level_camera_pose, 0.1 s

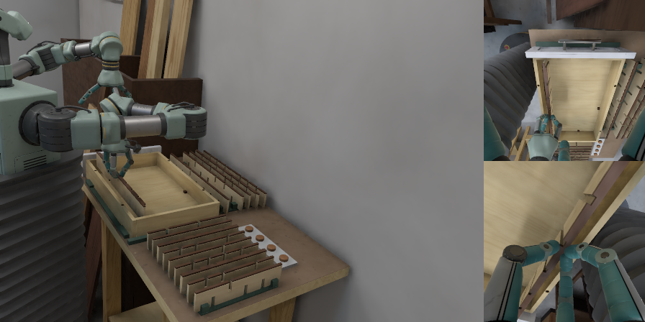R -367 613 1314, 3 100 -1, -82 2 -57, 5, tips 0 -16 145, 5 6 142, -5 6 142. L -457 449 1560, 0 100 0, 43 0 90, 142, tips 0 109 127, 95 -55 129, -95 -55 129. Base. Camera 715, 4 37 93, 99 -11 0
R408653578503600499418502443005t500500500i500500500m500500500 L386612640500600500543500590142t500500500i500500500m500500500 B500500500

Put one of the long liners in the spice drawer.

R408654578503600499417502444012t500523486i480485483m520485483 Li501499499m499499499
